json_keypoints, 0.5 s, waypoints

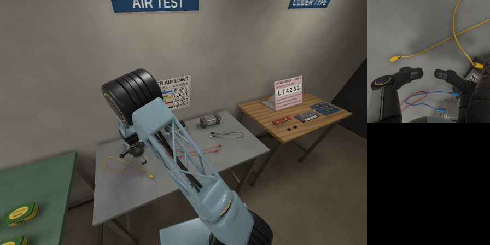R 653 320 91, 8 -4 -100, 91 41 6, 23, tips 0 -25 158, 30 125 157, 0 22 160, -30 124 157. Base. Camera 22 182 916, 73 -19 -65, -26 -97 0
{"arm": {"points": [643.9, 324.8, 210.6, 633.6, 311.2, 89.9, 673.2, 328.8, 92.3], "thumb": [0.0, -24.6, 157.6], "index": [30.3, 124.6, 156.8], "middle": [0.0, 22.1, 159.9], "ring": [-30.3, 124.4, 157.1]}, "base": [0.0, 0.0, 0.000]}

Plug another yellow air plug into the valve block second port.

{"arm": {"points": [588.8, 290.6, 194.5, 569.3, 283.7, 74.3, 612.4, 276.9, 75.6], "thumb": [0.0, -25.2, 157.7], "index": [30.3, 125.2, 157.3], "middle": [0.0, 22.0, 159.7], "ring": [-30.3, 124.7, 156.9]}}
